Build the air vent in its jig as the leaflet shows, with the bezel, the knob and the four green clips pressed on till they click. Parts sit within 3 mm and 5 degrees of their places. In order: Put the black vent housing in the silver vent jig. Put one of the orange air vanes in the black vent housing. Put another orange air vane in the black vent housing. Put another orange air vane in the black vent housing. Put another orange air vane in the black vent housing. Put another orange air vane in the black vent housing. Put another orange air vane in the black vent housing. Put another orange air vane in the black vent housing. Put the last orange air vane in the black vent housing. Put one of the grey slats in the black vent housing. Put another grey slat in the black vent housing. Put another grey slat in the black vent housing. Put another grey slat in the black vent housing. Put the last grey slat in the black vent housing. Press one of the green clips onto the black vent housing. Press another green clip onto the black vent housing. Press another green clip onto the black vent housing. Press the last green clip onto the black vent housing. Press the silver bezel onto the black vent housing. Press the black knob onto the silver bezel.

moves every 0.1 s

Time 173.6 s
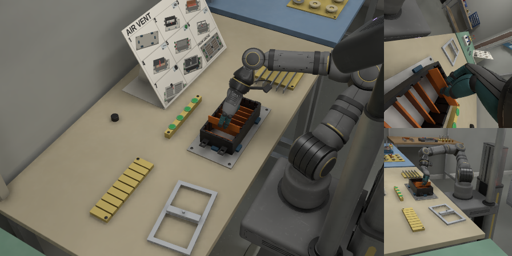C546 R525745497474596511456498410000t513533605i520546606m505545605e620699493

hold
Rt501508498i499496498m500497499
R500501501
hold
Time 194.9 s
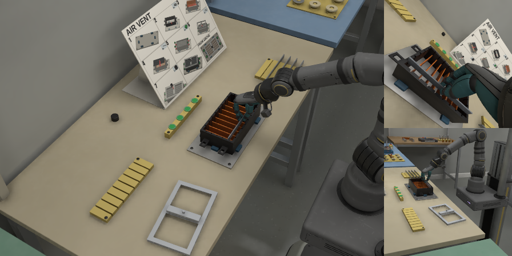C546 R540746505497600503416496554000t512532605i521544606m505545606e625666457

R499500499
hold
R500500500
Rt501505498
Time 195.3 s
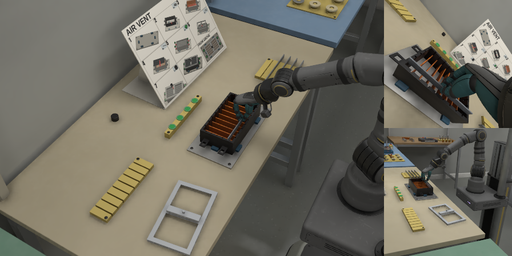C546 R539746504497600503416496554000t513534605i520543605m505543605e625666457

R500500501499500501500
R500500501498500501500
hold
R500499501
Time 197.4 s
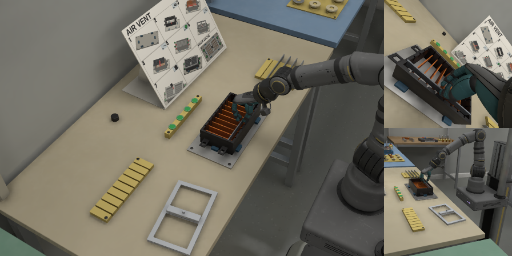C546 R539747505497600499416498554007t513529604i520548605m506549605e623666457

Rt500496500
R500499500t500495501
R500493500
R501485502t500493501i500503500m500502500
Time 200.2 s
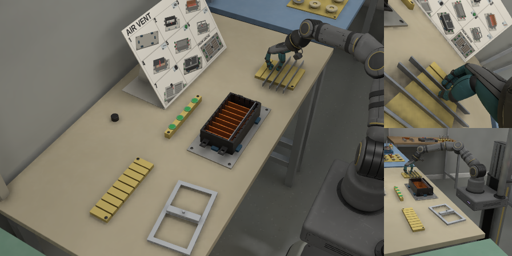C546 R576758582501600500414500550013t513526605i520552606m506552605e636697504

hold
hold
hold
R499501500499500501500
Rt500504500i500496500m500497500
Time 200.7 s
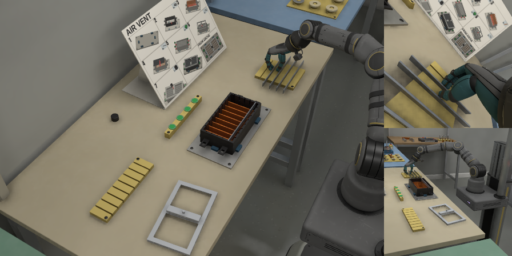C546 R576759582501600500414500550013t513526605i520552606m506552605e636697504

R499502499t500506500i500494500m500495500
Rt500507500i500494500m500495500
R499502500t500507500i500493500m500495500
Rt501508499m500495500
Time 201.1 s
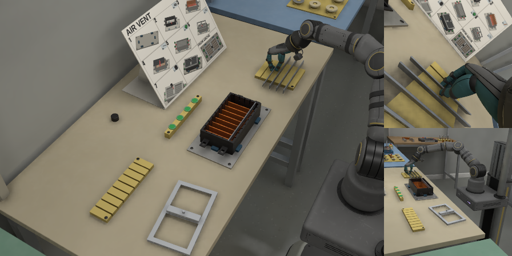C546 R576759582500600500414500550001t512532606i521546606m506546606e636697504

Rt501505498i499497499m500499499
R499502500t501508497i498497498m499498498
R499501500t501507497i498497498
R500499500i499498499
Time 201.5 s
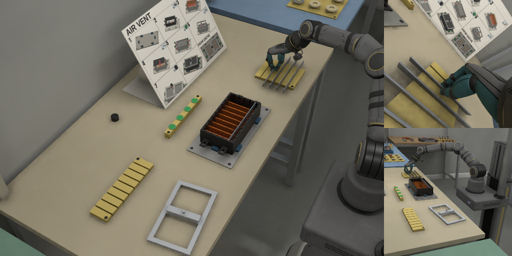C546 R575759582500600500414500550000t512532605i520544606m505545605e636698504

R500493500i500498499
R500483500
R500468499
R498457496
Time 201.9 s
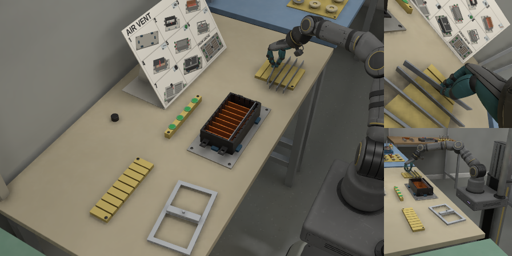C546 R575753582500600500414500551000t512532605i520543606m505546605e636696503

R491455482
R482460466e503471477
R474472450500499501500t501507498i500500499e505465469
R470483441e503464465
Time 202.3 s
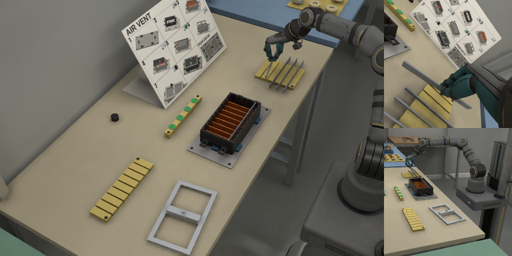C546 R570741572499600500414499550000t511532605i520543606m505546605e636688497

R468491436500500501500e499465462
R467495434e495467461
R466496433500500500500e491470460
R466497433500500500500
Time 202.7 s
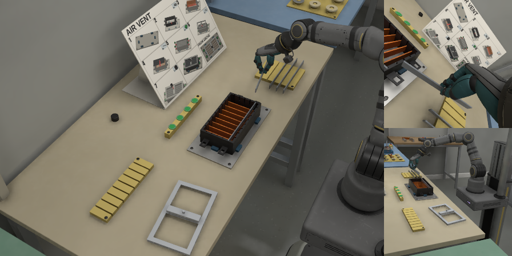C546 R559738551498600501414498550000t511532605i520543606m505546605e635677484

R467497433
R467497434500500501500
R467496434
R467496434500500501500
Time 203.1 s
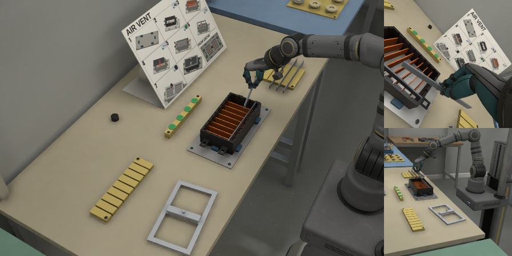C546 R548737530497600502414497550000t511532605i520543606m505546605e629669470

R468497436e483489457
R470501439
R475508449
R480514460
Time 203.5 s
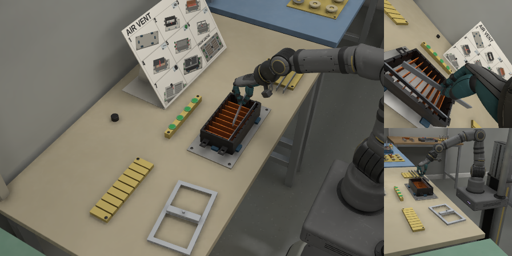C546 R539737514497600502414496551000t511532605i520543606m505546605e625666458

R487516475
R493515487
R497511495
R499507499
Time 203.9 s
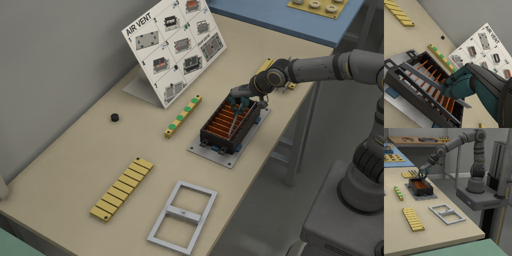C546 R536742507497600502414497550000t511532605i520543606m505546605e622666456

R500503501
hold
hold
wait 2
R500501500500503500500
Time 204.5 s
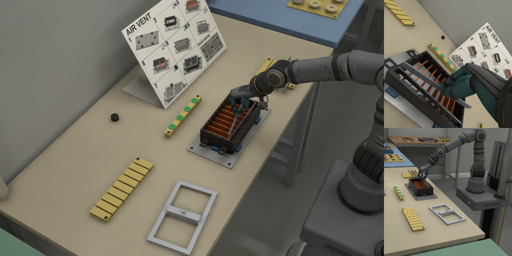C546 R536742507497600502414496550000t511532605i520543606m505546605e621666456

R500502500499506501500
R500503500499509501500
R500503501498511501500
R500503501498511501500
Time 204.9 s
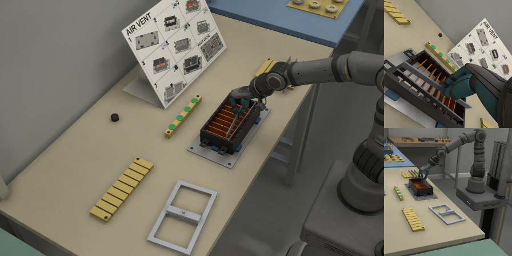C546 R536743507496600501418496557000t511532605i520543606m505546605e621666455

R499503501498509501500
R499503501499506500500
R499503501500504500500
hold
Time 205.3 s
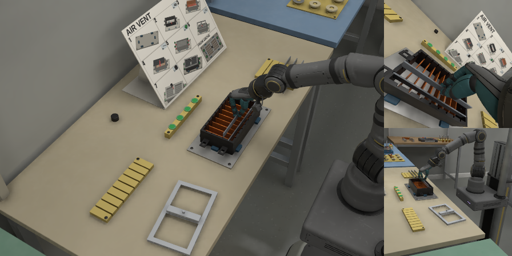C546 R536744507496600500423497564000t511533605i520543606m505546605e620666454

R500503501
R500503501
R500504501
R500503500
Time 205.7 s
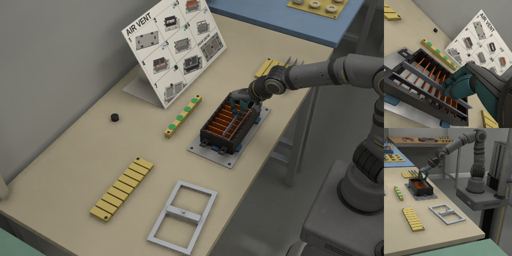C546 R536745507496600500424496565000t511533605i520543606m505546605e619666454

hold
R500501500
hold
hold
hold
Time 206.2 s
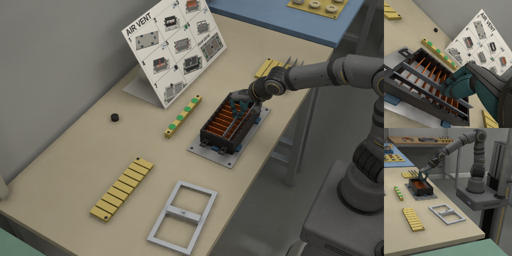C546 R536746507496600500424496564000t511533605i520543606m505546605e619666454

R499500500
R499500499
hold
R499500500
R499500500499500500500
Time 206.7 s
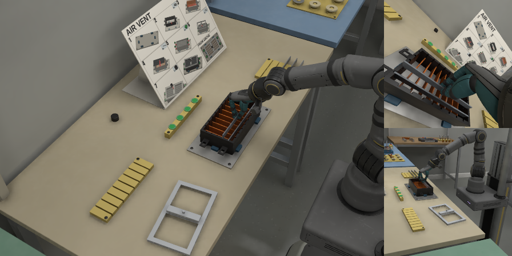C546 R536746507496600500424497564000t511533605i520543606m505546605e619666454

R500500500499500501500
R500500501498500501500i499498498m500497499
Rt502506498
hold
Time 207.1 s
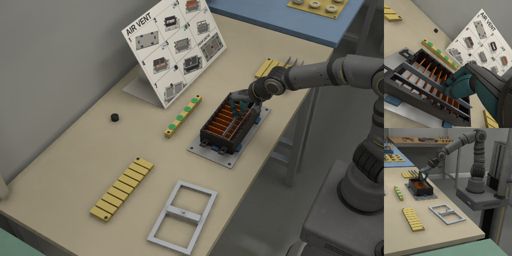C546 R536746507495600498424497565000t512534604i519542605m505545605e618666454

hold
Ri500499499
Ri500500499
hold
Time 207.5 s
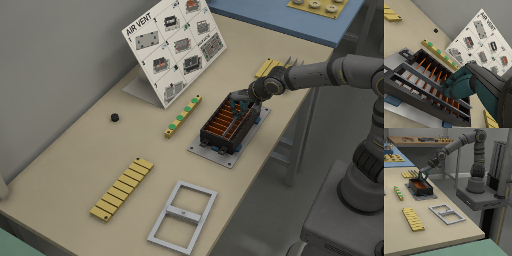C546 R536746507495600498424497565000t511533604i519542606m505546605e618666453

hold
hold
R501503501
R501505501
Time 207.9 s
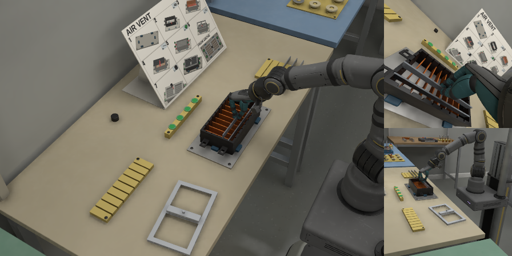C546 R536746507495600498424497565000t512533604i519542606m505546605e618666453

R500508501500500499500
R500508501t501505499m500498499
R500506501t500501500m500499500
R500504501t500499500i500501500m500501500
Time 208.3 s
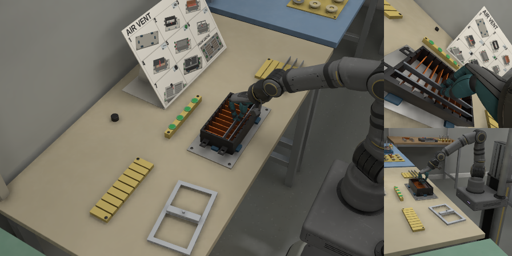C546 R536748507495600498424497565000t512532605i519542606m505546605e616666452

Rt500499500i500502501m500502500
Rt500499500i500503501m500502500
Rt500498500i500503501m500503500
Rt500497499i499505500m500503500
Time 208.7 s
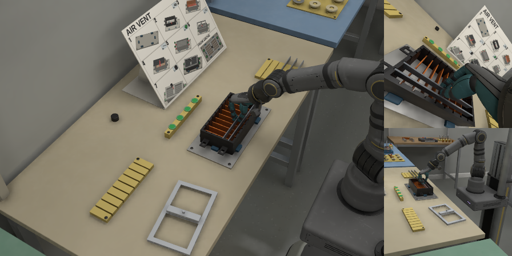C546 R536749507496600498424498565003t511530605i519545606m505548605e615666452

Ri499505500m500501500
Rt501499500i500505500
Ri501505499
hold
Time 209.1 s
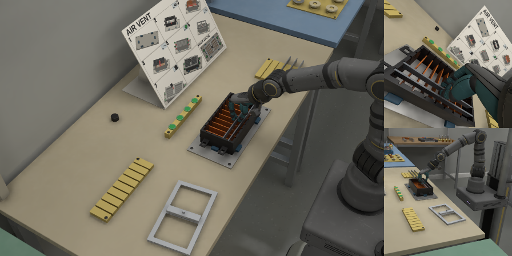C546 R536749507495600498424498565007t512529604i519548607m505549605e615666452

Rt501500500
hold
hold
hold
R500492500i500499500
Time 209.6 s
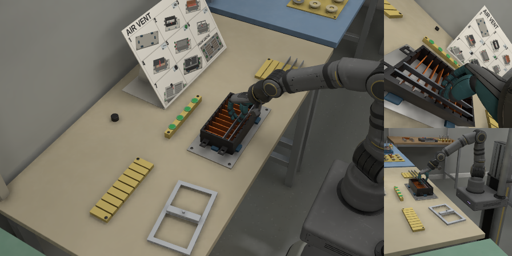C546 R536749507496600498424498565008t513529604i519551606m505549605e615666452

R500486500i501499500
R500486500
R500491501
R500495502t500498500i500501500m500502500
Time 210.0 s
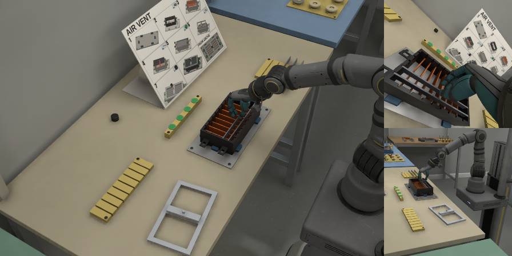C546 R536745507496600498424498565008t513529604i520550606m505549605e619666454

R504490508500499500500i500502500m500503500
R510481517t500498500
R519481532500498500500e520501519
R528487546501497499500
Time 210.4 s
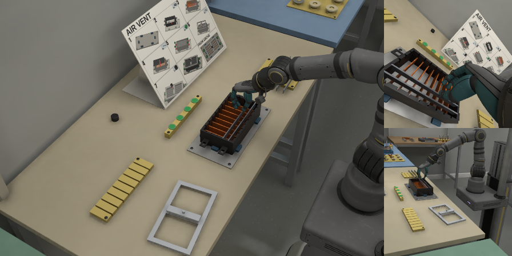C546 R538741511495600498423497564012t513527604i520552605m505552605e623666457

R533496555501496499500
R536501559501496499500
R537503561500496499500
R537504561500496498500
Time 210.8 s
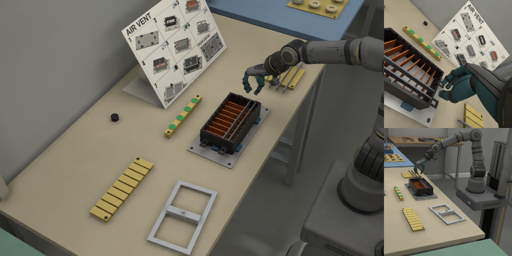C546 R551740531496600499420498560012t513527604i520552606m505552605e630668467

R537505561500496498500
R538505561501496498500
R538504561501496499500
R538504561501496499500
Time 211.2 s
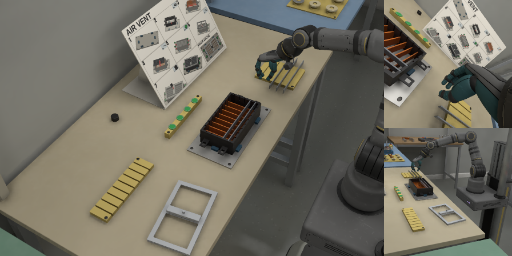C546 R561741548498600499417499556012t513527604i520552606m505552605e637675480

R537503561501496499500
R537503561501496499500
R536507559501496499500e510537537
R535512557501496499500
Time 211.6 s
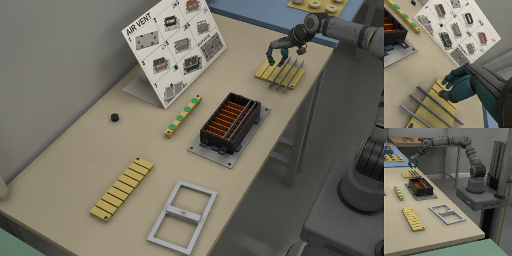C546 R575742569499600500414499552012t513527604i520552606m505552605e642685492

R528523544501497499500
R517533529
R508536514
R503534506
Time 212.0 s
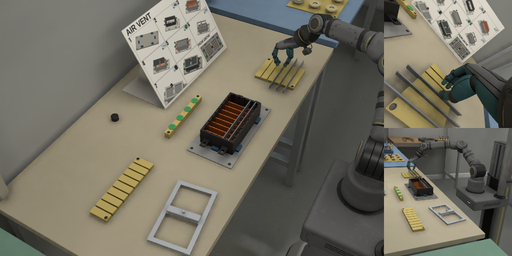C546 R581752579499600500413499550012t513527604i520552606m505552605e643695500

R501527502
R500521500
R499514500
hold
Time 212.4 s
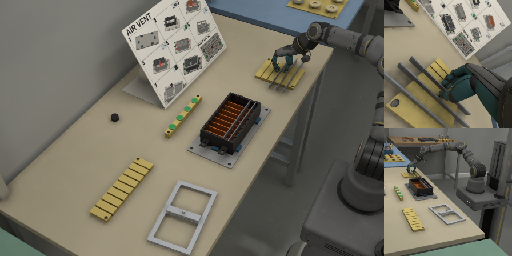C546 R581758579499600500413499550012t513527604i520552606m505552605e644697501

hold
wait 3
Rt500504500i500495500m500495500
Rt500505500i500494500
Ri500494500m500495500
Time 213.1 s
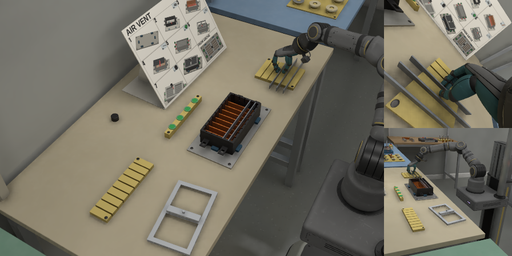C546 R581759579499600500413499550009t513528604i520550606m505550605e644697502

Rt500504500i500493500m500495500
R500500500t500504500m500495500
Rt500502500i499497499m500497500
R500497499t501504498i498497498m500499498
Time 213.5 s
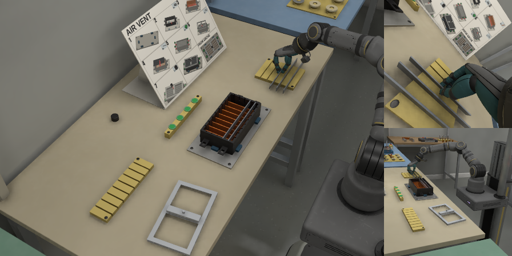C546 R581759579499600501413499550000t513532605i521544606m505545606e644697502

R500490499t501506497i498496498m500499498
R500478499t501506498
R500464499
R495456494t500504499i500497499m500498499
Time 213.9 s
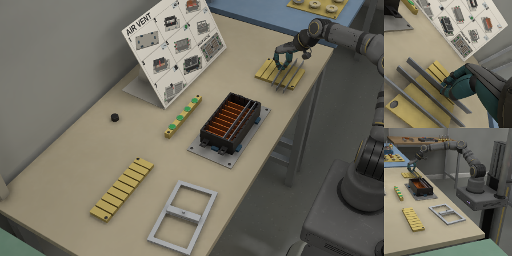C546 R581755579499600500413499550000t513532604i520544605m505545605e643695500

R485456479
R475464464e497471477
R466476451e498469472
R461486443
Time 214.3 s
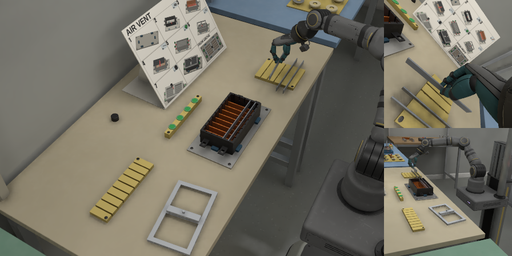C546 R575741570499600501413499550000t512532604i521544605m506545605e642687494

R459493440500500501500
R458495438
R458496438
R458497438500500501500
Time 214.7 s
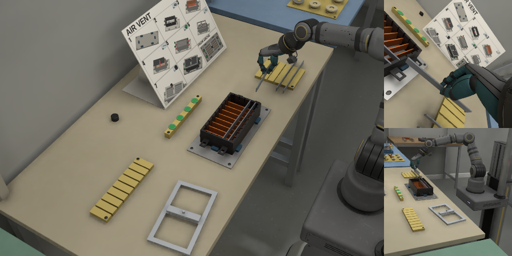C546 R561739551498600501414498550000t512532604i521544605m506545605e639677484

R458497438
R458497438
R458497438
R458497439500500501500
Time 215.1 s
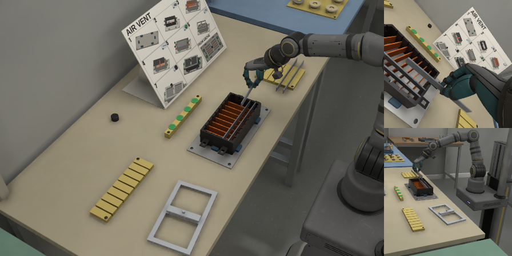C546 R548737532498600502414497550000t512532604i521544605m506545605e631670472

R459497441
R463500446
R470507455
R479513468500500501500
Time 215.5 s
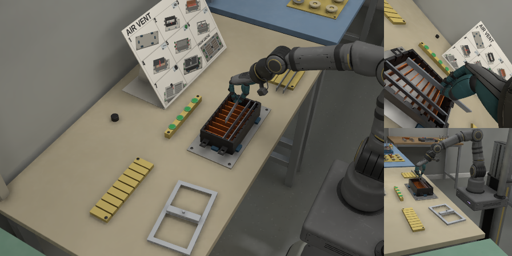C546 R535737514497600502414496550000t512532604i521544605m506545605e623667462

R487515482
R494513492
R497510498t501505498
R499506500
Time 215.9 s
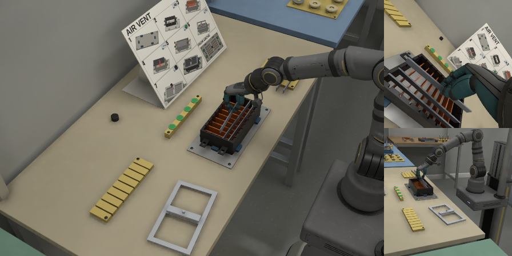C546 R532742509496600502414496550000t512532604i521544605m506545605e621666461

hold
hold
hold
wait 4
R501500501
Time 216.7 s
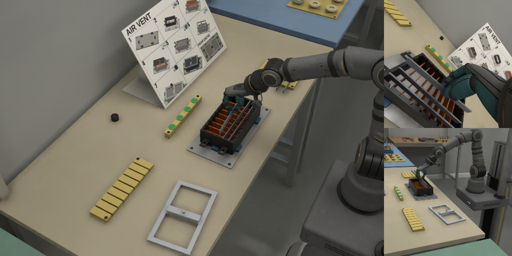C546 R532742509496600502414496550000t513533604i521544605m506545605e621667462

hold
hold
hold
R500501500500501500500
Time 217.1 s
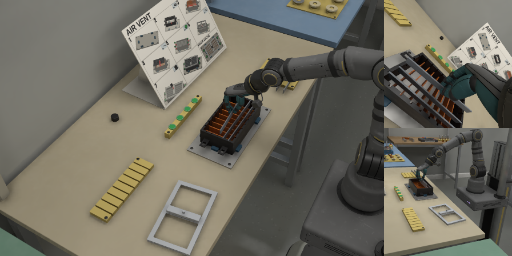C546 R532742510496600502414496550000t513533604i521544605m506545605e621667462

R499502500500502500500
R499503500499503500500
R499503500499504500500
R499503500499504500500
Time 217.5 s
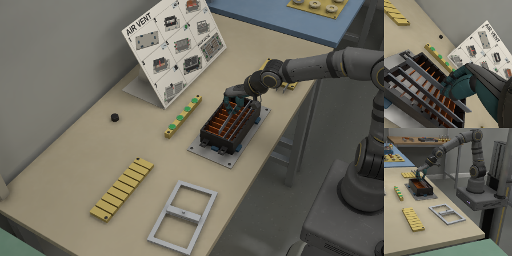C546 R532743509496600502416496553000t513533604i521544605m506545605e620667462

R500503501500504500500
R500503501
R499503501
R499503501
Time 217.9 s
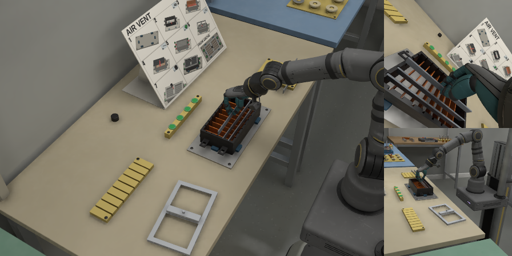C546 R532744509496600502417496556000t513533604i521544605m506545605e619667461

R499503501
R500503501
R500504500
hold
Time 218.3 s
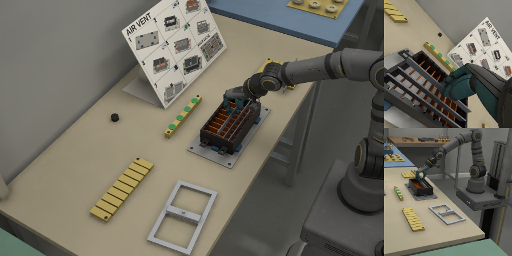C546 R532746509496600502417496556000t513533604i521544605m506545605e619667462

hold
R500501501500501500500
hold
hold
